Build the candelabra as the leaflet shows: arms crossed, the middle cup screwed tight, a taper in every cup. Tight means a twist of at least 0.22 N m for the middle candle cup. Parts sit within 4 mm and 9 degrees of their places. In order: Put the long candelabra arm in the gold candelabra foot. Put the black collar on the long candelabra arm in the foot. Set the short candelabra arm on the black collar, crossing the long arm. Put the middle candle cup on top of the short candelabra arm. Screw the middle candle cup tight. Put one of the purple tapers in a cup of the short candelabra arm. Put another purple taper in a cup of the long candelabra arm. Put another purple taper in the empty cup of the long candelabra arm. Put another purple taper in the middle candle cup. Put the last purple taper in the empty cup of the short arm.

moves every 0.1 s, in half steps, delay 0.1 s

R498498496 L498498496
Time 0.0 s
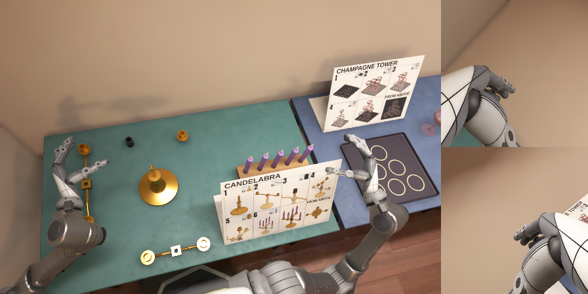C563 R603700347418511557551470580104t509490633i525612635m507613635r489613631e616777257 L412700343547509588588505452104t509510633i525388635m506387635r489387631e363756242

R500494498 L498496496
R500488498e500490502 L500488498e500490500
R498478498e498480502 L500478498e502480500
R498466496e498468500 L498466496e502470500
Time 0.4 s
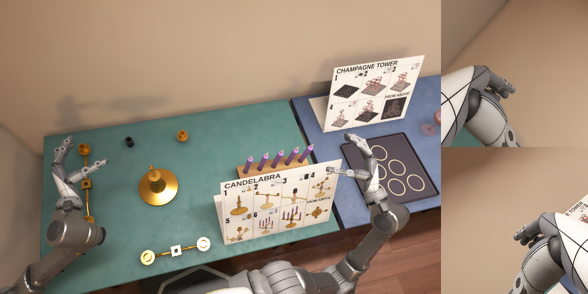C563 R603698347418511557552470580104t509490633i525612635m507613635r489613631e616776257 L412698343547509588588505452104t509510633i525388635m506387635r489387631e363755242

R498456496e500460500 L498458496e500462500
R500448496e504452502 L498450496e500452504
R500444496e506450502 L500446498e498448506
R500446498e506450502 L500446498e498450506
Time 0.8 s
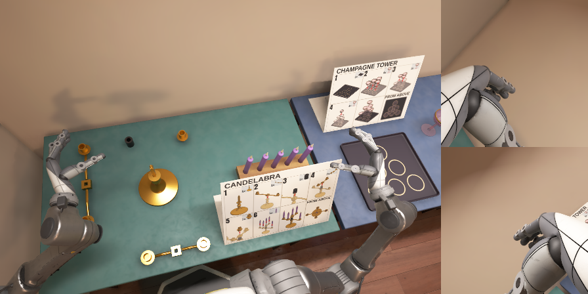C563 R603689347418512557552470580104t509490633i525612635m507613635r489613631e617768257 L412689343547509588588505452104t509510633i525388635m506387635r489387631e363747243

R498452498e502454502 L498452498e500454502
R498456496e498458500 L498456496e500458498
R498454496e498458500 L498456496e500458498
R498452496e500456502 L498454496e500456500
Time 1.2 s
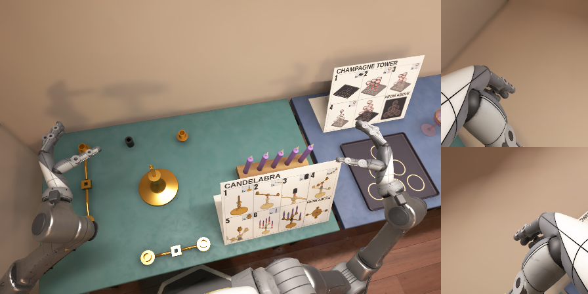C563 R603679347418512557552470580104t509490633i525612635m507613635r489613631e617758257 L412679343547509588588505452104t509510633i525388635m506387635r489387631e363737243

R500456498e498458502 L498458496e500460500
R500456498e500458500 L500456498e500458500
R498454496e500456500 L500454498e500456502
R498454496e498458500 L498454496e500458500
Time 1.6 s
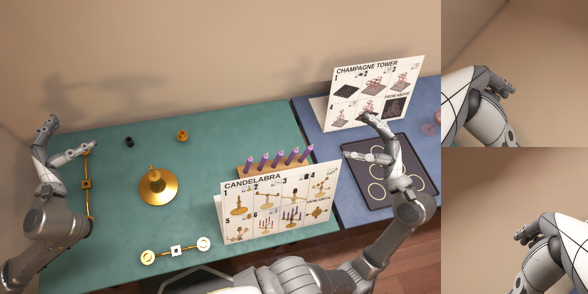C563 R603669347418511557552470580104t509490633i525612635m507613635r489613631e617746257 L412669343547509588588505452104t509510633i525388635m506387635r489387631e363725243

R498456496e498458500 L498456496e500458498
R498454496e500456500 L498456496e500458500
R500454496e500456502 L498456496e500458500
R500452498e502456502 L500454496e500456502
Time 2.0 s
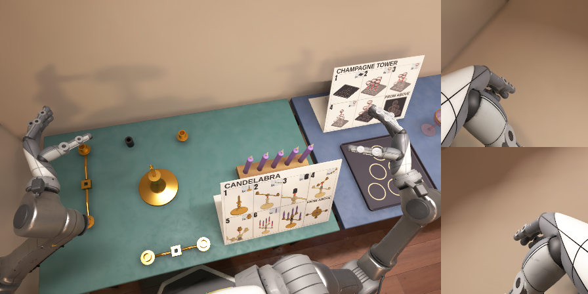C563 R603661347418512557552470580104t509490633i525612635m507613635r489613631e617740257 L412661343547509588588505452104t509510633i525388635m506387635r489387631e363718243

R498456498e500458502 L500456498e500458500
R498456496e498458500 L498456498e500458500
R498456496e498458500 L498456496e500458498
R498454496e500456500 L498454496e500456500
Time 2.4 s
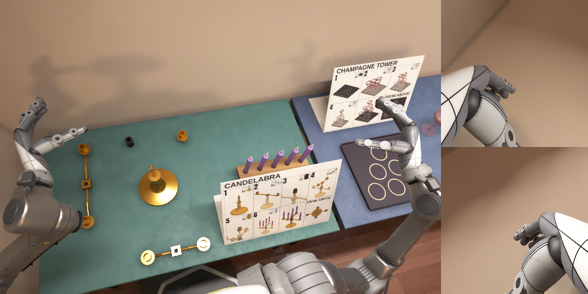C563 R603651347418512557552470580104t509490633i525612635m507613635r489613631e617728257 L412651343547509588588505452104t509510633i525388635m506387635r489387631e363707243

R498456496e498458500 L498456496e502458500
R500464496e492464500 L498464496e502464494
R500474496e492472500 L500476496e502474492
R498484496e496484500 L500486496e502486496
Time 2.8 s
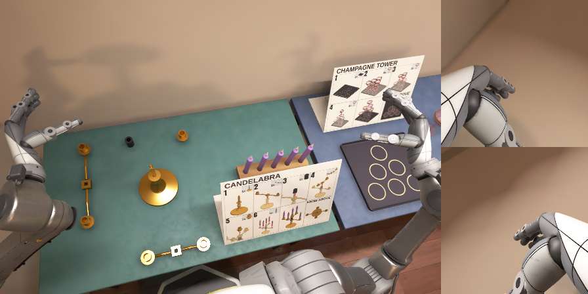C563 R604644347418512557552470580104t509490633i525612635m507613635r489613631e616721257 L412644343547509588588505452104t509510633i525388635m506387635r489387631e363699242

hold
L498496498
hold
hold
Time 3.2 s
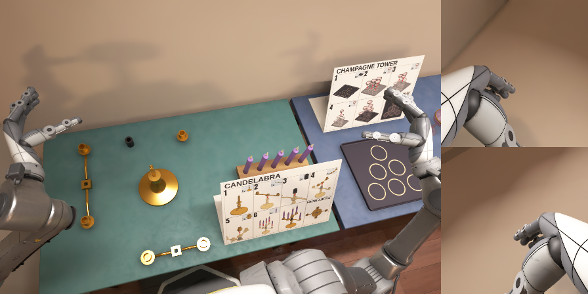C563 R603643347418512557552470580104t509490633i525612635m507613635r489613631e616720256 L412643343547509588588505452104t509510633i525388635m506387635r489387631e363699242

hold
B500497501
B498489503
B496476505
B494464508
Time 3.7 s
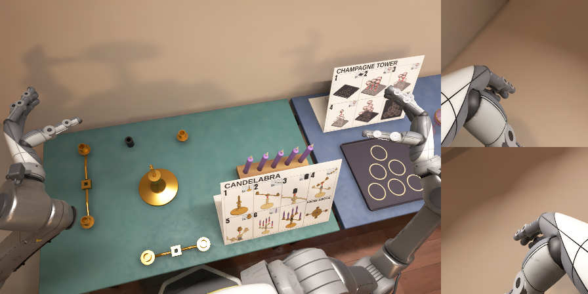C563 R604643348418512556551470580104t509490633i525612635m507613635r489613631e618720257 L413644343547509588588505452104t509510633i525388635m506387635r489387631e365699242

B493453511
R514504503 B491446512
B490441513
B490439514
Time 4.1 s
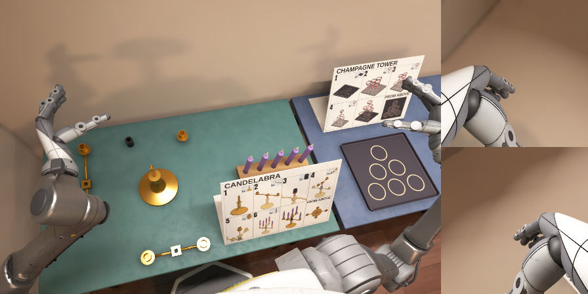C563 R621643357416511554549470582104t509490633i525612635m507613635r489613631e634720266 L430643346544509589589505455104t509510633i525388635m506387635r489387631e382699244

B491440514
B492444513
B493452511
B494461509
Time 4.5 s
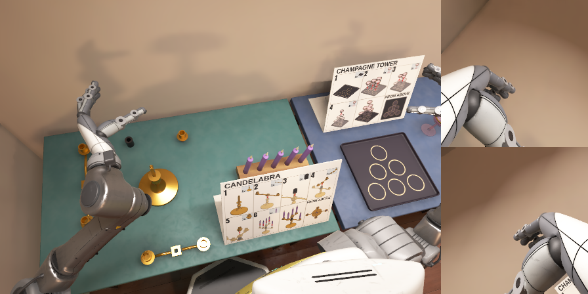C563 R641644370414511550545470584104t509490633i525612635m507613635r489613631e660720280 L451643351540510591591505459104t509510633i525388635m506387635r489387631e409699246

B495472506
B497485503
hold
hold
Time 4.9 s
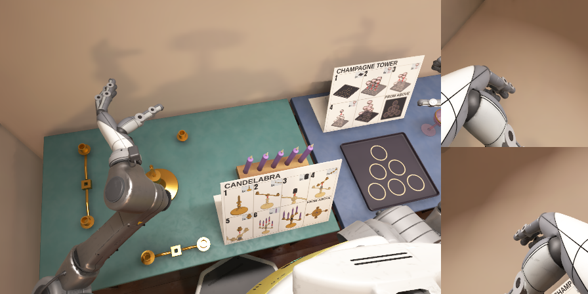C563 R647644373414511549544470585104t509490633i525612635m507613635r489613631e667720284 L457643352539509591592505460104t509510633i525388635m506387635r489387631e416699246

hold
hold
hold
hold
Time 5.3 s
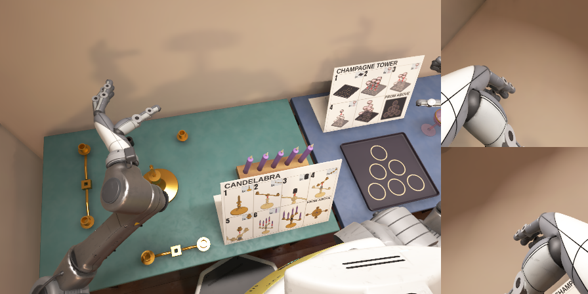C563 R645643373414512549544470585104t509490633i525612635m507613635r489613631e667720284 L455643352539509591592505460104t509510633i525388635m506387635r489387631e416699247

hold
hold
hold
hold
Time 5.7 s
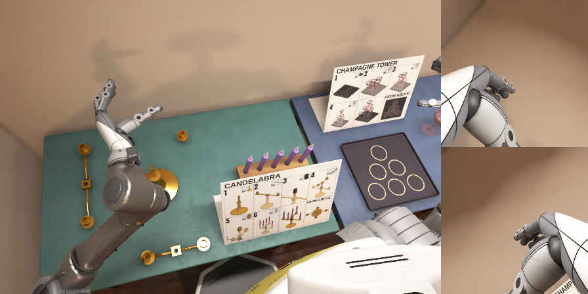C563 R646643373414511549544470585104t509490633i525612635m507613635r489613631e667720284 L456643352539509591592505460104t509510633i525388635m506387635r489387631e416699247

hold
Lr500503500
Lr499526500
Li501500500r499558481
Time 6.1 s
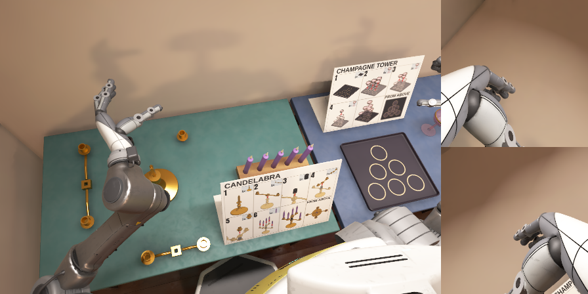C563 R646643373414511549544470585104t509490633i525612635m507613635r489613631e667720284 L456643352539509591592505460104t509510633i525388635m506387635r489389631e416699247

Lr500563454
Lr501539446
Lr502513463
Lr501502486
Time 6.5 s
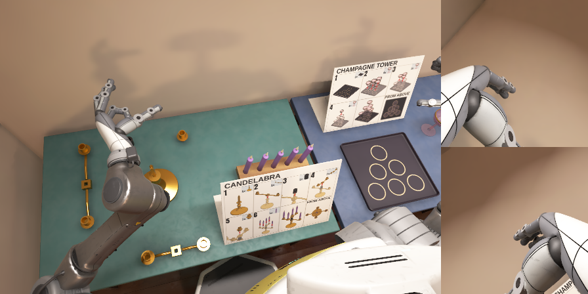C563 R646643373414512549544470585104t509490633i525612635m507613635r489613631e667720284 L456643352539509591592505460104t509510633i526388635m506387635r488456582e416699247

Lr501500493
L495502495t501496501i500503501m500502500
L477516491494496501500t501493501i500506501m500506500
L458534486486492500500t502490500i500509500m500509500
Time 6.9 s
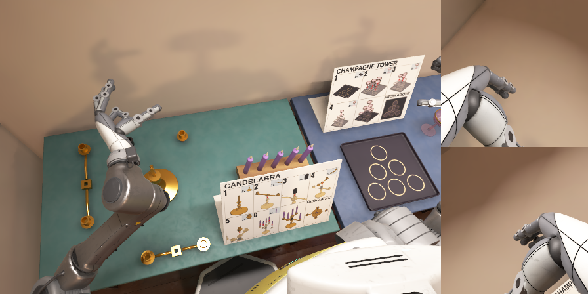C563 R646643373414511549544470585104t509490633i525612635m507613635r489613631e667720284 L455644352539510591592505460103t509508634i526389635m506388635r490456572e416699247

L438552481480490499500t502490500i500510500m500510500e479490447
L424562477476488501500t502490500i500509499m500510500e477486436
L417566476473486502500t502490500i500510500m500511500e479484434
L419568476473484502500t502490500i500510500m500511500e482484441
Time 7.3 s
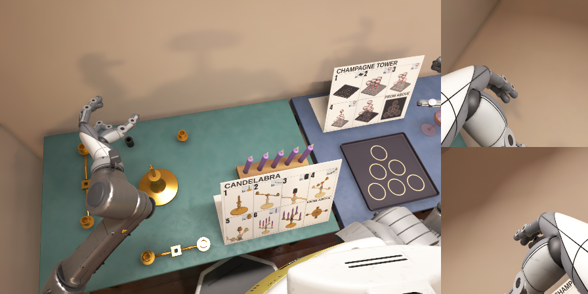C563 R646643373414512549544470585104t509490633i525612635m507613635r489613631e667720284 L439657348531526591595500468074t511493634i526404635m506403635r490456571e411697233

L422572479474484500500t501496500i500501500m500506500e484484445
L424574479474486500500t500491500i500505500m500504500r500500499
L428576480473486502500t500499500i500502500r499500500
L432582480473486502500t500497500i500505500m500504500
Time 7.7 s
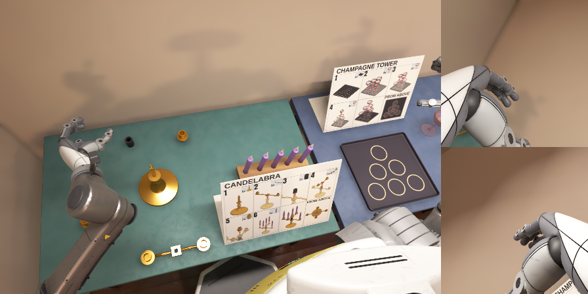C563 R646643373414511549544470585104t509490633i525612635m507613635r489613631e667720284 L425672345523541588597496477060t513486634i526409636m506410635r490456571e409694225

L436586483474484500500t500495500e497496475
L439588485476484501500t501483498i499508500m500508499r500500497e498498484
L445590486473486502500t500501500i500501500m500501500r501500500e501502492
L449592487473486502500e504508499
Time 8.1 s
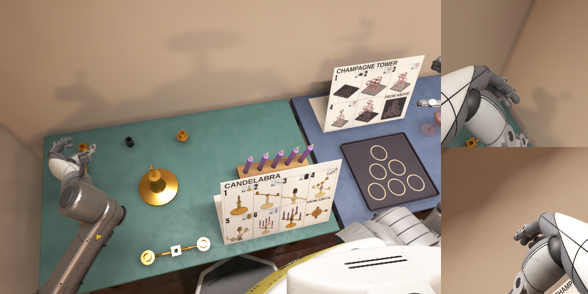C563 R646643373414512549544470585104t509490633i525612635m507613635r489613631e667720284 L410693342512559580599494489043t514476633i525416636m506416635r489456570e409694218

L453594489474486500500e507514505
L457598490476486501500i500499500e509516511
L461598492475486503500t500501500e508516517
L463600493473486502500e511518524
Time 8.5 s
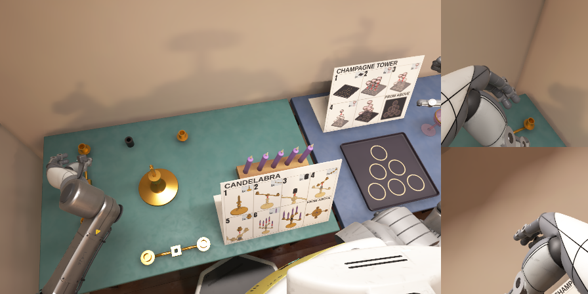C563 R646643373414512549544470585104t509490633i525612635m507613635r489613631e667720284 L400715340504572569600494500056t513485634i526413636m506414635r490456571e410697220

L467602493474486500500e514522530
L469602494476484501500e516524533
L470604496475486503500e517526537
L472604496473486502500e520526543
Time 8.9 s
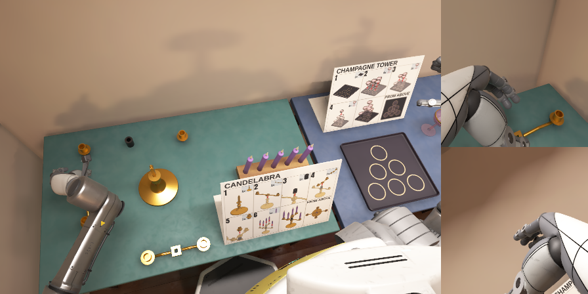C563 R646643373414512549544470585104t509490633i525612635m507613635r489613631e666720284 L393734339498582557599495510056t513485634i525413636m506413635r490456571e413700224

L474602496474486500500e522526547
L478596497478486501500e524524548
L484578498482490501500e520520541
L490552499488492502500e516514533
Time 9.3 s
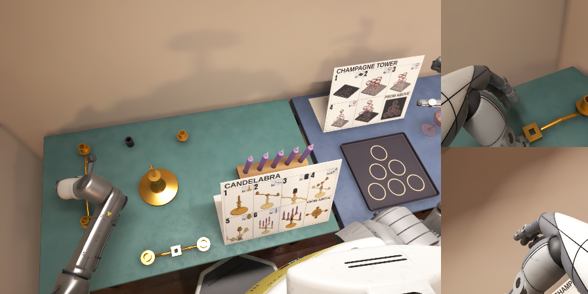C563 R646643373414512549544470585104t509490633i525612635m507613635r489613631e667720284 L388756338493591541598498520056t513485634i525413636m506413635r490456571e417706233

L494526497494496501500
hold
hold
L500498498
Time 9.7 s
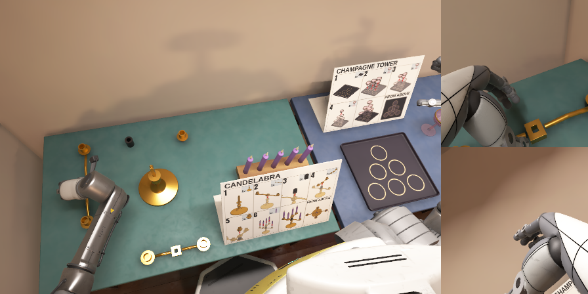C563 R646643373414512549544470585104t509490633i525612635m507613635r489613631e667720284 L387761338492593537598500522056t513485634i525413636m506413635r490456571e419707236

hold
hold
L497510504
L494528511500498500500
L494542517
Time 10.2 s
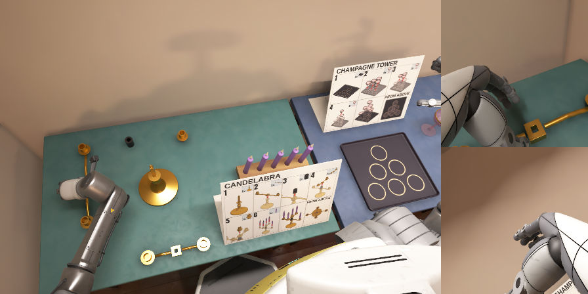C563 R646643373414512549544470585104t509490633i525612635m507613635r489613631e667720284 L387762338492593537598500522056t513485634i525413636m506413635r490456571e419708237

L494546517500498500500
L496544514
L497542508
L497540506t501496500i500504500m500504500
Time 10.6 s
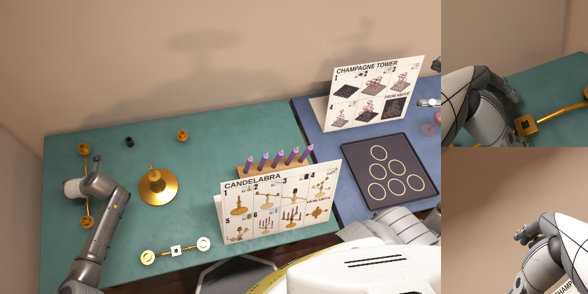C563 R646643373414512549544470585104t509490633i525612635m507613635r489613631e667720284 L386772342492593536597500523056t513485634i525413636m506413635r490456571e424712243

L497538504t501493500i500507500m500507500e514506518
L500526502t502490500i500510500m500510500
Lt502489500i500511500m500511500
Lt502490500i500511500m500511501
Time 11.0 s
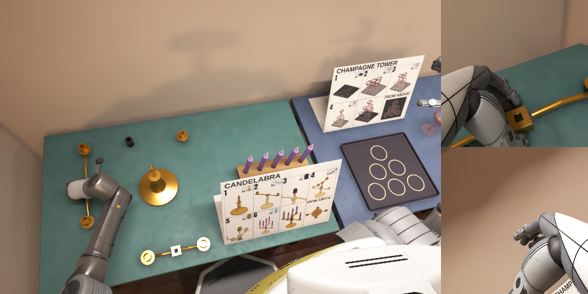C563 R646643373414511549544470585104t509490633i525612635m507613635r489613631e666720284 L385778343491593536597501524040t514477634i526421636m507420635r490456571e426712245

Lt500501500i500508500m500512500
Lt499504500i500501500m500505500
Lt500497499i500503499m500500499
Lt502482496i499509497m499506497r500500498
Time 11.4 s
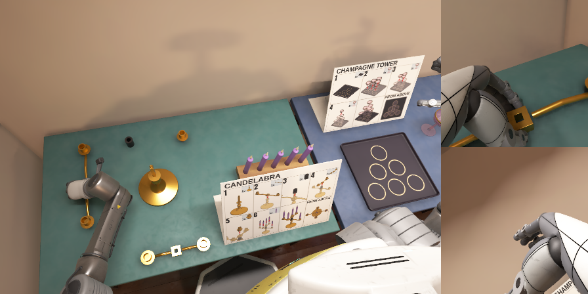C563 R646643373414511549544470585104t509490633i525612635m507613635r489613631e666720284 L385778343490593536597501524032t514477634i526428636m507428635r490456571e426713245

L504492499t503469491i498515495m499512495r500500497
L502470498t504464487i497519493m499517494
L500450498t503469490i498517495m499514495r500500497
L498442498t503467489i498518495m499514495r500500497
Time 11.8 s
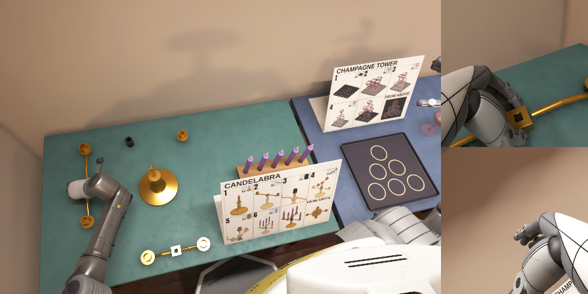C563 R646643373414512549544470585104t509490633i525612635m507613635r489613631e666720284 L385777344491593536597500523028t515473634i526429635m507429634r490456569e426712245

L501454496t503466488i498519494m499515494r500500497
Lt503465487r500500497
Lt503465487r500499497
Lt503465487r500499497
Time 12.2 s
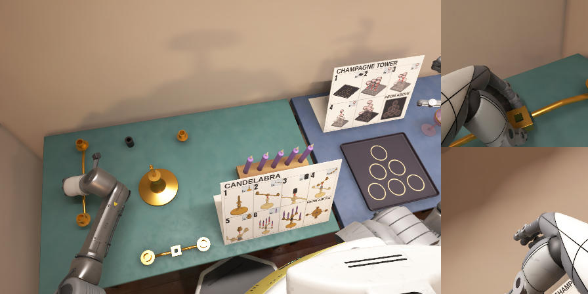C563 R646643373414512549544470585104t509490633i525612635m507613635r489613631e666720284 L385769343491593536597500523028t515473634i527430636m507429634r490456565e423710243

L500494498t503465487r500499497
Lt503465487
L501488496500502500500t503465487r499499498
L503470496500510500500t503465487e483484490
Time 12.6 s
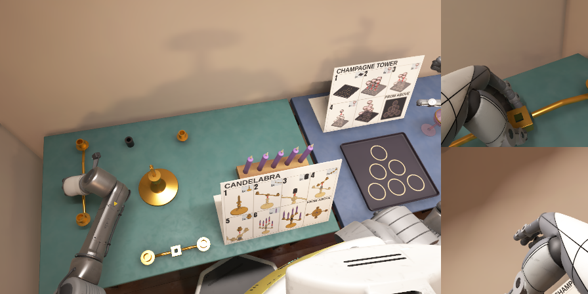C563 R646643373414512549544470585104t509490633i525612635m507613635r489613631e666720284 L385769344491593536597500523028t515473634i527429636m507429634r490455561e423710243

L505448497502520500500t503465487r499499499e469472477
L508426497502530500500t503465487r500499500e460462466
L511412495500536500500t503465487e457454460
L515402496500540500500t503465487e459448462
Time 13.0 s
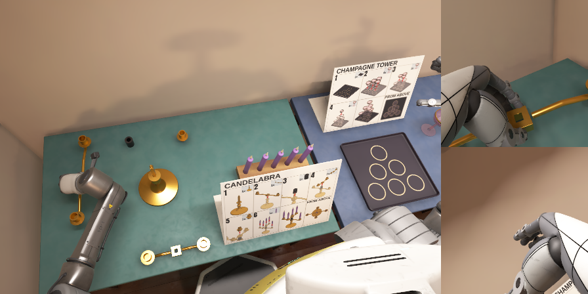C563 R646643373414512549544470585104t509490633i525612635m507613635r489613631e667720284 L386760344496593537599500511028t515473634i527430636m507429634r489454560e418705239

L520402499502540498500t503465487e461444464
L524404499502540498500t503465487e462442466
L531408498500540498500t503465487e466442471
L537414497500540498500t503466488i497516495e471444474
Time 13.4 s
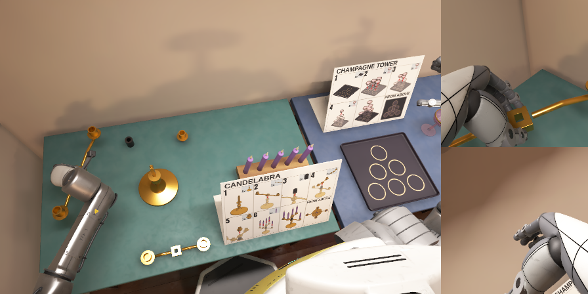C563 R646643373414511549544470585104t509490633i525612635m507613635r489613631e667720284 L391741344506592538599501483027t515473634i527431635m507429635r489453560e410694231

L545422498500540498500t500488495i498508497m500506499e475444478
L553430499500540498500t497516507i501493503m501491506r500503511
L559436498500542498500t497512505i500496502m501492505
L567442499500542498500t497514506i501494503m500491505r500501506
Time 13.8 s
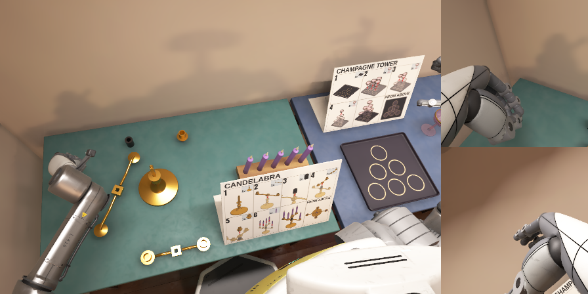C563 R646643373414511549544470585104t509490633i525612635m507613635r489613631e667720284 L400724344516592535590500456000t519451629i525440633m506443631r489454562e404683226

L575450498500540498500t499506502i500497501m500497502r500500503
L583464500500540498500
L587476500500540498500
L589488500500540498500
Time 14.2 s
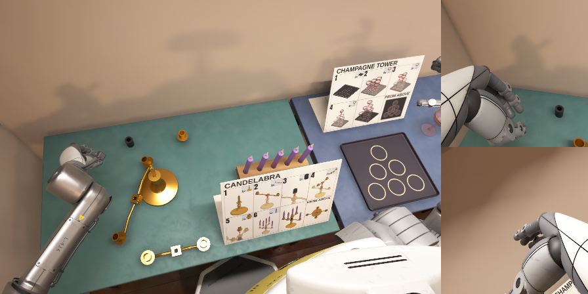C563 R646643373414511549544470585104t509490633i525612635m507613635r489613631e667720284 L416714343525592529574501432014t516464634i525434635m507434635r489456571e402677224

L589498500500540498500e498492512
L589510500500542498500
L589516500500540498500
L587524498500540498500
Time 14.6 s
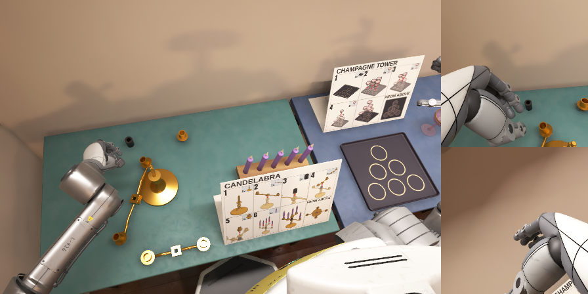C563 R646643373414512549544470585104t509490633i525612635m507613635r489613631e666720284 L436714343533592519548501412014t516465634i525434635m507434635r489456572e402676227

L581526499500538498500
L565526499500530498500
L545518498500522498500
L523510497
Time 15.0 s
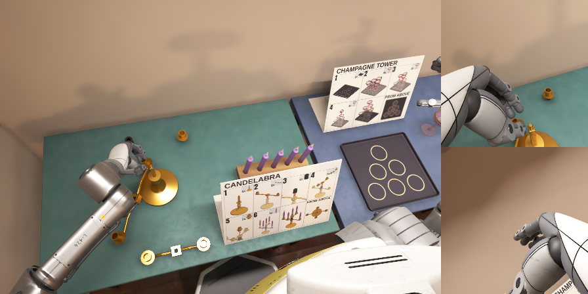C563 R646643373414512549544470585104t509490633i525612635m507613635r489613631e666720284 L452719343537592511527501404014t516465634i525434635m507434635r489456572e403679231

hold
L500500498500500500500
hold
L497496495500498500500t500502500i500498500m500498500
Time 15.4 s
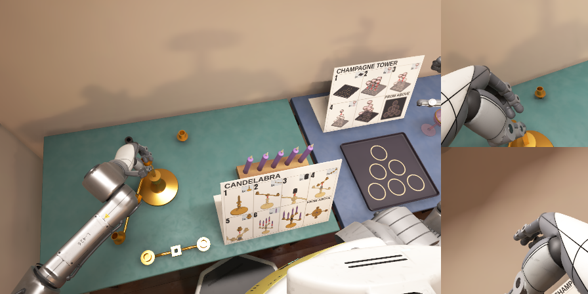C563 R646643373414512549544470585104t509490633i525612635m507613635r489613631e667720284 L454720343538592510523501403014t516465634i525434635m507434635r489456572e403679232

L483488490496490497500t499506500i500494500m500494500
L470478482492482497500t499509500i500491500m500491500
L456476472490472497500t498511500i500489500m500490500
L442482466488466496500t499509500i500492500m500492500
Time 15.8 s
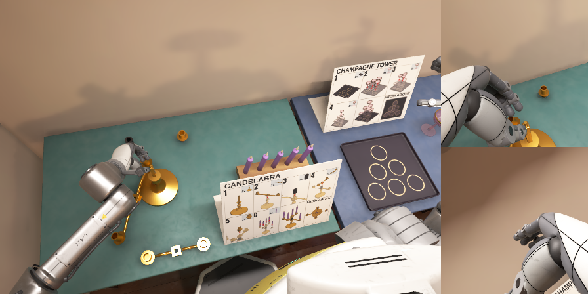C563 R646643373414512549544470585104t509490633i525612635m507613635r489613631e667720284 L449717341538592510532497405028t515471634i525427635m507427635r489456572e402676229

L436498465486464496500t499505500
L440516465486464496500e496486473
L448540470486464496500
L457554476486464496500
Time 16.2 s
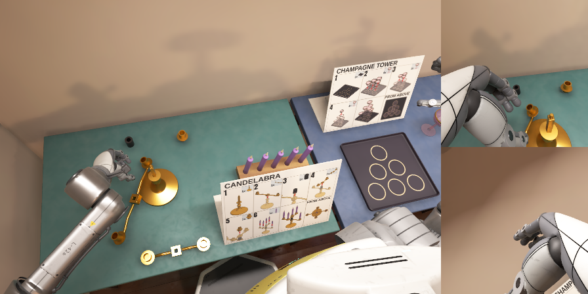C563 R646643373414511549544470585104t509490633i525612635m507613635r489613631e666720284 L437718335538592512555487418041t514478634i525421635m507421635r489456572e401674222

L469568479486462496500
L476572483488464496500
L482576485488464496500
L486578488486464496500
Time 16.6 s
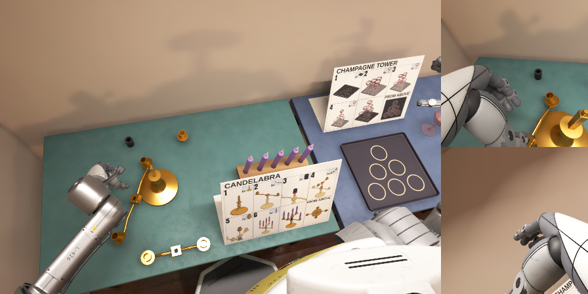C563 R646643373414512549544470585104t509490633i525612635m507613635r489613631e666720284 L431730331538591513572479434041t514478634i525421635m507421635r489456572e403680222

L489578490486462496500e519546523
L493578493486464496500e521546525
L497580493486464498500e524550528
L499576494488466498500e524548528
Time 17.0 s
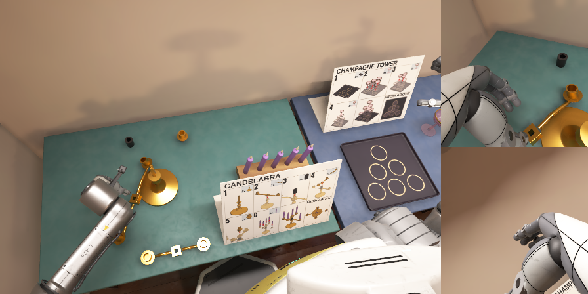C563 R646643373414512549544470585104t509490633i525612635m507613635r489613631e666720284 L428749330538591514587470461041t514478634i525421635m507421635r489456572e408692226

L501560496490472499500
L499540496494480499500
L501520496496490499500
hold
